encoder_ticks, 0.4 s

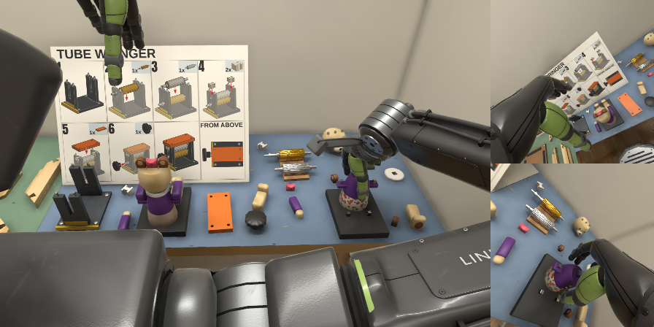R joints 5 110 -13 119 72 -46 37, 422 -448 71, 0 -17 -99, 100 -2 0, 60, tips 15 9 125, 23 85 126, 6 85 126, -10 40 65, -21 39 59. L joints 137 7 -78 89 100 -103 85, 355 -64 361, 0 0 -100, -100 0 0, 96, tips 15 12 123, 21 -106 124, 4 -106 125, -13 -107 122, -28 -104 102. Torso joints 284. Camera -109 -205 546, 78 -3 -62, -4 -100 0
2103,3294,1895,3397,2871,1521,2474,60,15,9,125,23,85,126,6,85,126,-10,40,65,-21,39,59,3601,2123,1159,3065,3181,877,3014,96,15,12,123,21,-106,124,4,-106,125,-13,-107,122,-28,-104,102,284

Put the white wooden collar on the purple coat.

2125,3336,1953,3352,3007,1483,2377,60,15,10,125,23,84,126,6,85,126,-10,40,66,-21,39,59,3601,2122,1159,3065,3181,878,3014,96,15,12,123,21,-106,124,4,-106,125,-13,-107,122,-28,-104,102,284
